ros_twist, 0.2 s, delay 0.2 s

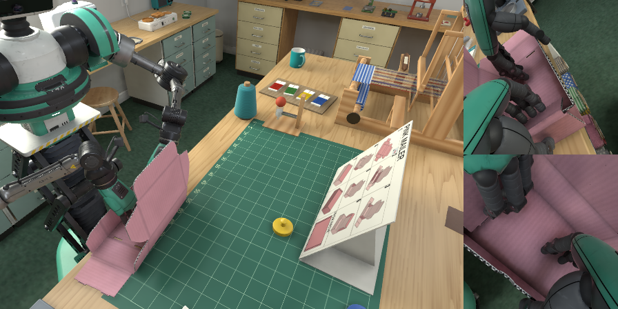R 395 -95 922, -38 -11 -92, 88 25 -39, 76, tips 20 20 125, 21 106 124, 4 116 123, -12 107 121, -28 103 103. L 408 55 922, 0 1 -100, -18 98 1, 37, tips 15 -31 123, 21 -82 125, 4 -83 125, -12 -81 121, -28 -78 109. Base. Camera 949 -415 1615, -39 66 -64, 85 53 3

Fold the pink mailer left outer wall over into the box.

right_twist: {linear: {x: 0.010, y: -0.027, z: 0.004}, angular: {x: -0.04, y: 0.09, z: 0.45}}
right_gripper: {position: 0.075}
right_thumb: {thumb_x: -0.001, thumb_y: -0.002, thumb_z: -0.005}
right_index: {index_x: 0.000, index_y: 0.000, index_z: 0.000}
right_middle: {middle_x: 0.000, middle_y: 0.000, middle_z: 0.000}
right_ring: {ring_x: 0.000, ring_y: 0.000, ring_z: 0.000}
right_little: {little_x: 0.000, little_y: 0.000, little_z: 0.000}
left_twist: {linear: {x: 0.000, y: 0.000, z: 0.000}, angular: {x: 0.00, y: 0.00, z: 0.00}}
left_gripper: {position: 0.022}
left_thumb: {thumb_x: 0.001, thumb_y: -0.015, thumb_z: -0.001}
left_index: {index_x: 0.000, index_y: 0.000, index_z: 0.000}
left_middle: {middle_x: 0.000, middle_y: 0.000, middle_z: 0.000}
left_ring: {ring_x: 0.000, ring_y: 0.000, ring_z: 0.000}
left_little: {little_x: 0.000, little_y: 0.000, little_z: 0.000}
cmd_vel: {linear: {x: 0.000, y: 0.000}, angular: {z: 0.00}}
